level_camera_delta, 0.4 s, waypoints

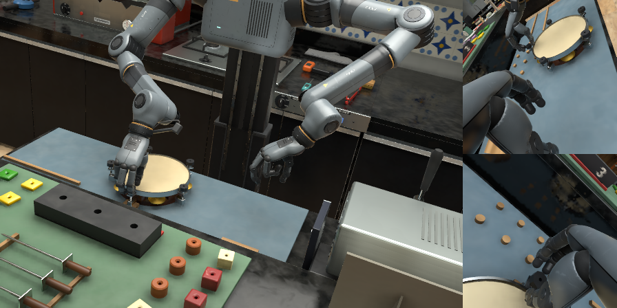R -165 735 1100, -1 100 2, -31 1 -95, 31, tips 16 23 123, 26 70 125, 6 71 124, -13 40 65. L 201 674 1127, 0 100 0, 99 0 15, 55, tips 16 -11 123, 27 -83 125, 6 -83 125, -13 -40 66. Base. Camera 815, 7 48 88, 99 -14 0

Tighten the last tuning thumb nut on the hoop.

R499500502500408497499t500500500i500499500m500499500r500500501 L500500500500500500501t500500500i500500500m500500500r500500500 B500500500
